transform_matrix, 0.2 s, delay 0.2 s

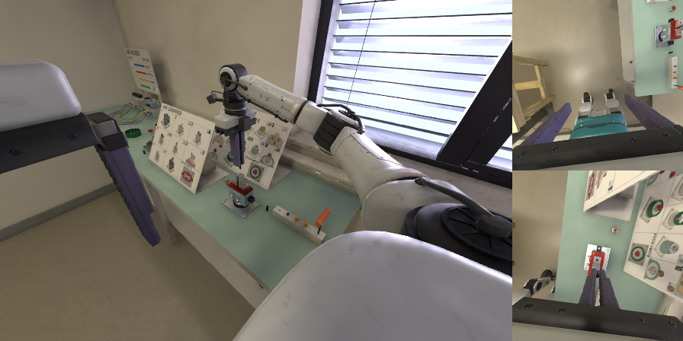R 526 -451 193, -1 1 -100, 2 -100 -1, 9. L 304 -25 363, 0 0 -100, 0 -100 0, 128. Base. Head -50 35. Camera 127 -67 541, 53 -63 -57, -77 -64 0
right matrix: 1.000 0.022 -0.014 0.526 0.022 -1.000 0.010 -0.451 -0.013 -0.010 -1.000 0.193; gripper: 0.009
left matrix: 1.000 0.001 0.002 0.304 0.001 -1.000 -0.001 -0.025 0.002 0.001 -1.000 0.363; gripper: 0.128
base: 0.000 0.000 0.000
head: -0.872 0.611

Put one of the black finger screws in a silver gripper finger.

right matrix: 1.000 -0.009 -0.002 0.547 -0.009 -1.000 -0.003 -0.447 -0.002 0.003 -1.000 0.155; gripper: 0.000
left matrix: 1.000 0.001 0.001 0.304 0.001 -1.000 -0.002 -0.025 0.001 0.002 -1.000 0.363
